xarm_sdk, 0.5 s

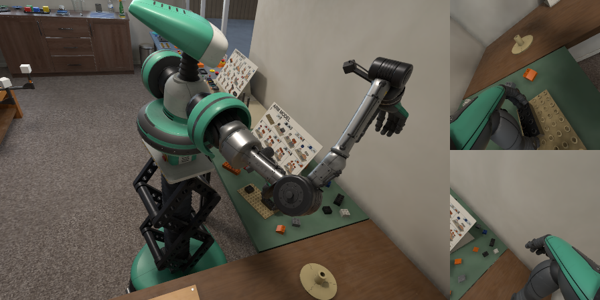R 330 -484 527, 0 0 -100, 100 0 0, 96, tips 15 -12 123, 21 106 124, 4 106 125, -13 107 122, -28 104 102. L 295 -260 29, -1 1 -100, -7 100 1, 57, tips 15 -8 125, 24 -81 125, 6 -81 125, -10 -43 56, -22 -42 51. Base. Camera -372 -743 884, 49 63 -60, 83 -54 11
right.set_servo_cartesian([330.3, -483.5, 527.0, 179.9, -0.1, 90.1])
right.set_gripper_position(850)
right.move_thumb(15.0, -12.0, 123.1)
right.move_index(21.1, 105.6, 124.2)
right.move_middle(3.9, 106.2, 125.3)
right.move_ring(-12.5, 106.7, 121.6)
right.move_little(-28.2, 104.4, 102.2)
left.set_servo_cartesian([295.4, -260.2, 29.1, 179.6, -0.5, -175.9])
left.set_gripper_position(509)
left.move_thumb(15.0, -8.4, 124.6)
left.move_index(23.6, -80.7, 125.1)
left.move_middle(6.2, -81.1, 125.2)
left.move_ring(-10.2, -42.9, 56.1)
left.move_little(-21.9, -41.9, 50.9)
base.move(0.0, 0.0, 0.0)

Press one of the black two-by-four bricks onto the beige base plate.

right.set_servo_cartesian([330.7, -484.2, 526.6, 179.9, -0.1, 90.1])
left.set_servo_cartesian([294.8, -259.8, 18.3, 179.4, -0.5, -175.8])
left.set_gripper_position(377)
left.move_thumb(17.1, -41.0, 119.1)
left.move_index(22.3, -63.7, 122.4)
left.move_middle(6.2, -67.5, 122.9)
left.move_ring(-10.6, -42.4, 55.9)
left.move_little(-21.4, -41.9, 50.8)
